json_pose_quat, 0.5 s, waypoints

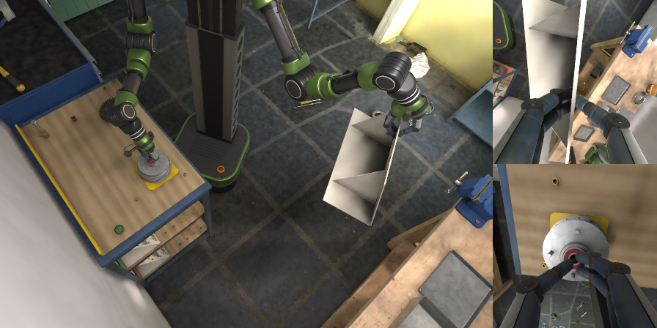R 527 -28 988, 1 5 -100, -34 -94 -5, 3, tips 0 -11 145, 12 10 147, -12 9 146. L 341 781 1379, 2 23 -97, 7 97 23, 0, tips 0 6 145, 12 -8 146, -12 -8 146. Base. Camera 1005 461 2176, -44 -9 -89, -33 94 7
{"right": {"position": [0.527, -0.028, 0.988], "rotation": [0.026, -0.984, 0.174, -0.002], "gripper": 0.003, "thumb": [0.000, -0.011, 0.145], "index": [0.012, 0.010, 0.147], "middle": [-0.012, 0.009, 0.146]}, "left": {"position": [0.341, 0.781, 1.379], "rotation": [0.005, 0.037, 0.993, 0.114], "gripper": 0.000, "thumb": [0.000, 0.006, 0.145], "index": [0.012, -0.008, 0.146], "middle": [-0.012, -0.008, 0.146]}, "base": [0.000, 0.000, 0.000]}

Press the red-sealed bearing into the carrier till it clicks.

{"right": {"position": [0.525, -0.028, 0.982], "rotation": [0.026, -0.984, 0.175, -0.003], "gripper": 0.006, "middle": [-0.012, 0.013, 0.150]}, "left": {"position": [0.342, 0.781, 1.380], "rotation": [0.004, 0.037, 0.993, 0.114], "thumb": [0.000, -0.016, 0.132], "index": [0.012, 0.012, 0.136], "middle": [-0.012, 0.014, 0.134]}}
